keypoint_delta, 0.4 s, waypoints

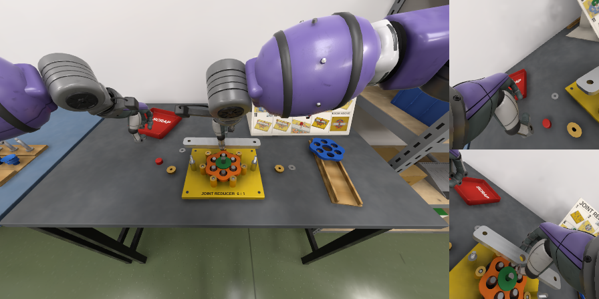R -8 297 335, 0 100 0, 1 0 100, 28, tips 15 25 124, 23 68 125, 6 68 125, -10 43 55. L -239 296 362, 0 100 0, -1 0 -100, 20, tips 16 -22 107, 17 -72 108, 6 -44 74, -10 -41 66. Base. Head 0 45. Camera 414, 0 71 71, 100 0 0

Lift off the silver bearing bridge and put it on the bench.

R481518607499501515498500486t503529490i498483495m499485494r500499501 L500500500500500496500500505i500500500m500500500r500500500 E501500
